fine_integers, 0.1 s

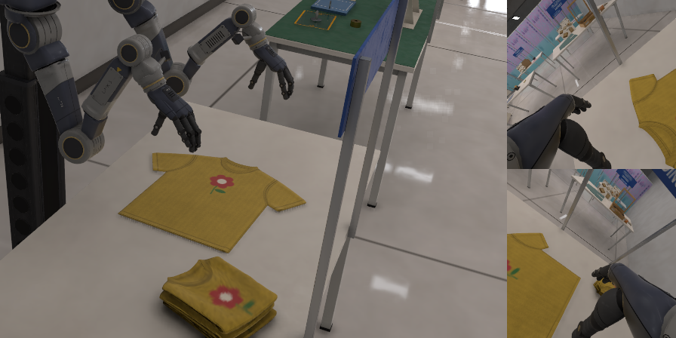R 465 -168 262, 0 0 -100, 100 0 0, 96, tips 15 -12 123, 21 106 124, 4 106 125, -13 107 122, -28 104 102. L 527 312 235, 0 0 -100, -100 0 0, 96, tips 15 12 123, 21 -106 124, 4 -106 125, -13 -107 122, -28 -104 102. Base. Camera 1145 -1489 1051, -29 82 -50, 91 39 11
46459,-16771,26229,-22201,-22209,47,9600,1493,-1195,12309,2112,10564,12424,394,10617,12530,-1256,10667,12163,-2816,10435,10223,52733,31224,23506,22197,-22202,-27,9600,1502,1198,12309,2112,-10566,12424,400,-10620,12530,-1257,-10690,12154,-2817,-10436,10223,0,0,0

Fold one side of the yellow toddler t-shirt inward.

47226,-16865,25897,-22209,-22217,24,9600,1494,-695,12409,2112,10064,12524,394,10017,12530,-1256,10067,12163,-2816,10035,10423,53334,30238,23446,22207,-22208,-8,9600,1502,698,12409,2112,-10066,12524,400,-10020,12530,-1257,-10090,12154,-2817,-10036,10423,-14,7,0
